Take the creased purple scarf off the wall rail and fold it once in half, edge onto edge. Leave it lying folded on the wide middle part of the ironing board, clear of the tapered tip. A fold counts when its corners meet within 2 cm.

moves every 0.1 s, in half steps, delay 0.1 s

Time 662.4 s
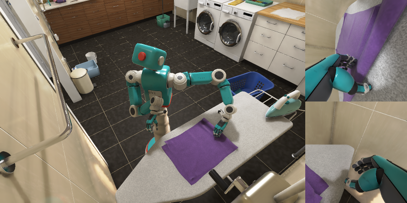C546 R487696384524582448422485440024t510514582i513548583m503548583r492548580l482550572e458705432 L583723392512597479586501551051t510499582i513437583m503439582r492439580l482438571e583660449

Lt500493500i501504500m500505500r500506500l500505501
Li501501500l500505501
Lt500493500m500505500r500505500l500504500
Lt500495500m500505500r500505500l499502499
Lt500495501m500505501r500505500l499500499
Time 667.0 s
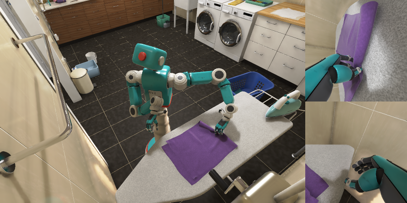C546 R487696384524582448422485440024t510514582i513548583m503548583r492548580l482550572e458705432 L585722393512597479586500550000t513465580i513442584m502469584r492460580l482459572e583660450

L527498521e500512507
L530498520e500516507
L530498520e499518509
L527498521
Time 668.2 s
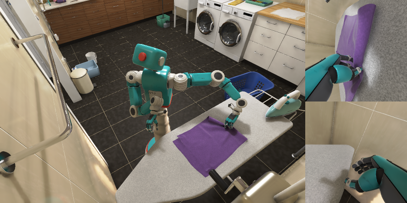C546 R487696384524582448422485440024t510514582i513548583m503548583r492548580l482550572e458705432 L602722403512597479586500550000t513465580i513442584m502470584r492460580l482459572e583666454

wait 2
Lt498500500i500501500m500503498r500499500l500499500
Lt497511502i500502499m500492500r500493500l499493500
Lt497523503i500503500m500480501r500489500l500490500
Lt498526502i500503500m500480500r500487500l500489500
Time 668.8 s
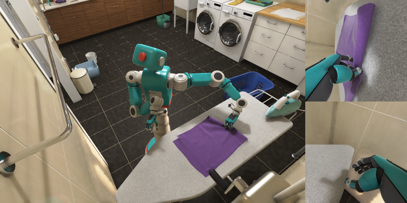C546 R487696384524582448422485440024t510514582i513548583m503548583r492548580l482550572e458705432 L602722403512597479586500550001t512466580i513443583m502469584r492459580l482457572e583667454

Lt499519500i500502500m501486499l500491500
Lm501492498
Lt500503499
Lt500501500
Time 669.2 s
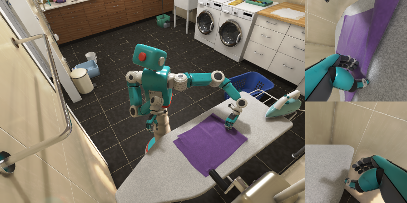C546 R487696384524582448422485440024t510514582i513548583m503548583r492548580l482550572e458705432 L602722403512597479586500550035t510492582i513446583m503448583r492446580l481445572e583667454

hold
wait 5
L496496502
hold
L498496503
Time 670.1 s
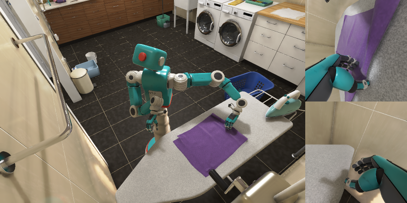C546 R487696384524582448422485440024t510514582i513548583m503548583r492548580l482550572e458705432 L602722403512597479586500550036t510492582i513446583m503446583r492446580l481444572e583666454

L498494503
L499488502
L499482502
L496474502
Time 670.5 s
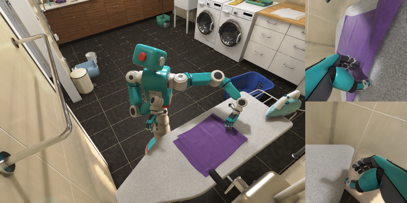C546 R487696384524582448422485440024t510514582i513548583m503548583r492548580l482550572e458705432 L602720403512597479586500550036t510492582i513446583m503446583r492446580l481444572e583666454

L495466501
L489460498
L481458493
L467462485
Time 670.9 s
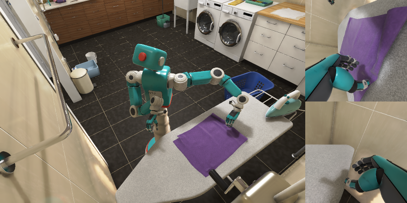C546 R487696384524582448422485440024t510514582i513548583m503548583r492548580l482550572e458705432 L600712402512597479586500551036t510492582i513446583m503446583r492446580l481444572e583662457

L451468476
L433478468
L419488460
L412496456
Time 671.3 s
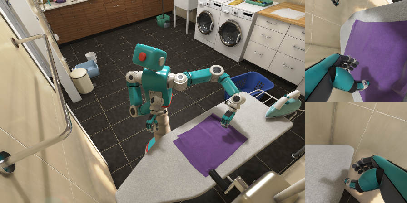C546 R487696384524582448422485440024t510514582i513548583m503548583r492548580l482550572e458705432 L587707395513597479586500551036t510492582i513446583m503446583r492446580l481444572e583659457

L411500453
L410504455
L409508454
L409512457
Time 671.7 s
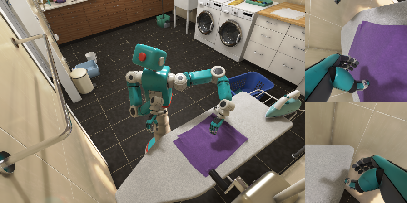C546 R487696384524582448422485440024t510514582i513548583m503548583r492548580l482550572e458705432 L570708386513597479586500551036t510492582i513446583m503446583r492446580l481444572e583658452

L409514457
L415514460
L425514466
L442512473
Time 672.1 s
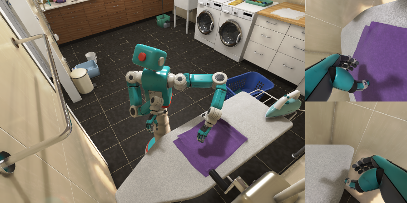C546 R487696384524582448422485440024t510514582i513548583m503548583r492548580l482550572e458705432 L550712376512597479586500550036t510492582i513446583m503446583r492446580l481444572e582661437

L459506483
L474502492
L489500498
hold
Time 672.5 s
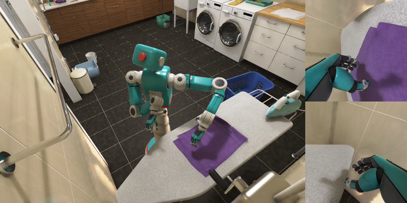C546 R487696384524582448422485440024t510514582i513548583m503548583r492548580l482550572e458705432 L545713373512597479586500550036t510492582i513446583m503446583r492446580l481444572e581663433

hold
hold
L498508503
L498520503
L496528502
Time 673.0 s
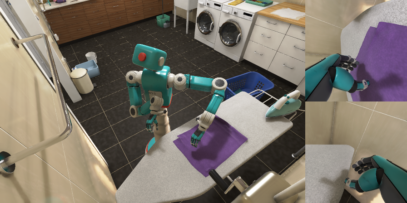C546 R487696384524582448422485440024t510514582i513548583m503548583r492548580l482550572e458705432 L545714373512597479586500551036t510492582i513446583m503446583r492446580l481444572e581664432

L497532501
L497526501
L498518503
L498512503
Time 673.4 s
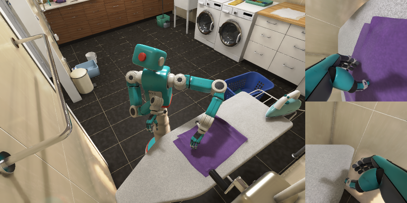C546 R487696384524582448422485440024t510514582i513548583m503548583r492548580l482550572e458705432 L545720373512597479586500551036t510492582i513446583m503446583r492446580l481444572e580665430

L498508503
hold
hold
hold
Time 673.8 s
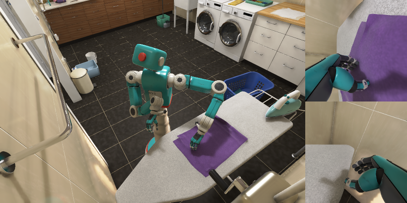C546 R487696384524582448422485440024t510514582i513548583m503548583r492548580l482550572e458705432 L545722373512597479586500551036t510492582i513446583m503446583r492446580l481444572e580666430

Li501500500
L499500502
L499502502
hold
L497502501
L494502499
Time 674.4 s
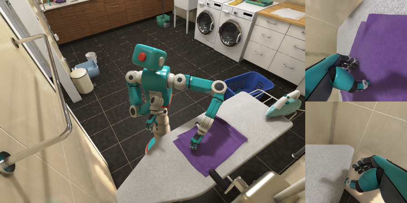C546 R487696384524582448422485440024t510514582i513548583m503548583r492548580l482550572e458705432 L544722373512597479586500551036t510492582i514446583m503446583r492446580l481444572e580666430

L491502495
L488502489
L485502487i500497500
L484500484i500495500
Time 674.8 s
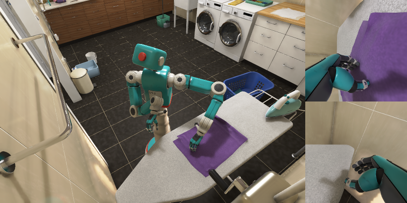C546 R487696384524582448422485440024t510514582i513548583m503548583r492548580l482550572e458705432 L543722370512597479586500551034t510493582i514451582m503446583r492446580l481444572e579668427

L484500484i500493500
L485500487i500492500
L485500489
L489500491i500493500
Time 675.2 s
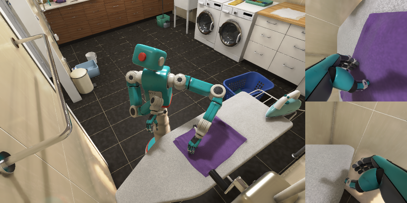C546 R487696384524582448422485440024t510514582i513548583m503548583r492548580l482550572e458705432 L540723367512597479586500550036t510492582i514448582m503446583r492446580l481444572e578669425

L491498495
Li500495501
hold
hold
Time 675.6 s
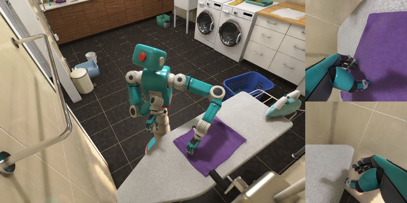C546 R487696384524582448422485440024t510514582i513548583m503548583r492548580l482550572e458705432 L539722366512597479586500551037t510492582i514444583m503446583r492446580l481444572e577670423

hold
Re509502505 L498498503t500498500r500504500l500504500
L498496503t500492499i500503500m500502500
L498492503t500490499i500505500
L498482503t500502500i500503500m499500500r500497500l500497500
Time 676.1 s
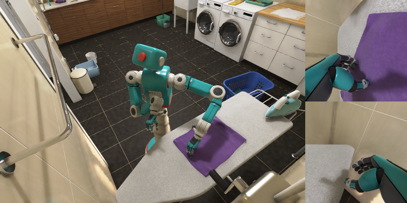C546 R487696384524582448422485440024t510514582i513548583m503548583r492548580l482550572e459706433 L539722366512597479586500551032t510488582i513444583m503447583r492449580l481448572e577670424

L500472504m500499500
L504456509
L510442515
L518432524
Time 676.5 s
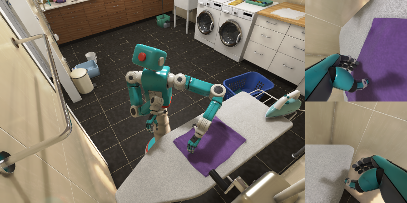C546 R487696384524582448422485440024t510514582i513548583m503548583r492548580l482550572e459706433 L540715367512597479586500551035t510491582i513446583m503446583r492446580l481445573e579666427

L526426536
L537428547
L544434556
L552442562
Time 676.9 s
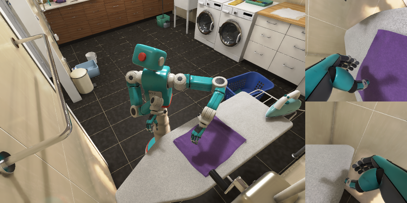C546 R487696384524582448422485440024t510514582i513548583m503548583r492548580l482550572e459706433 L547700375512597479586500551035t510492582i513446583m503446583r492446580l481445572e582659439

L556446567e504478581
L558450571e498488580
L558452568
L552458562
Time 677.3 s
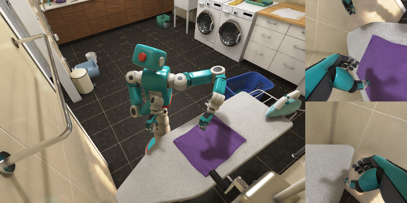C546 R487696384524582448422485440024t510514582i513548583m503548583r492548580l482550572e459706433 L557690387512597478586500551035t510492582i513446583m503446583r492446580l481445572e583656453

L543464553
L532472540
L520482525
L508490514
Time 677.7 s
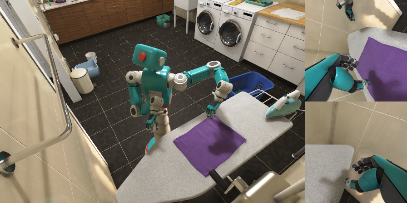C546 R487696384524582448422485440024t510514582i513548583m503548583r492548580l482550572e459706433 L568682398512597479586500550035t510492582i513446583m503446583r492446580l481445572e580656465

hold
hold
hold
hold
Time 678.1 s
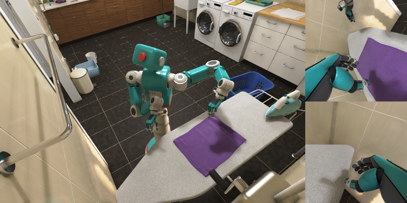C546 R487696384524582448422485440024t510514582i513548583m503548583r492548580l482550572e459706433 L568681399512597479586500551035t510492582i513446583m503446583r492446580l481445573e580655465

hold
hold
hold
hold
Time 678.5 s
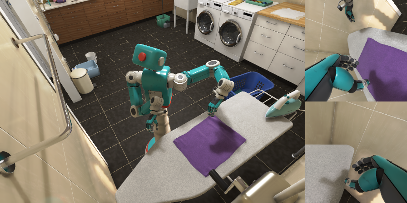C546 R487696384524582448422485440024t510514582i513548583m503548583r492548580l482550572e459706433 L568681399512597479586500551035t510492582i513446583m503446583r492446580l481445572e580655465

hold
hold
hold
hold
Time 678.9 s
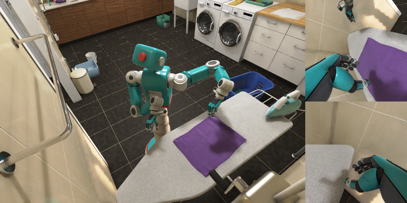C546 R487696384524582448422485440024t510514582i513548583m503548583r492548580l482550572e459706433 L568681399512597479586500551035t510492582i513446583m503446583r492446580l481445572e580655465

done
